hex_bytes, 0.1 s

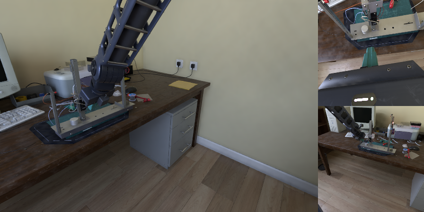R -261 279 591, -49 76 42, 59 -7 80, 0. Camera 442, 1 42 91, 100 -2 0

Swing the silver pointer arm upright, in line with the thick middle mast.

8327E087F7FD828830FFF
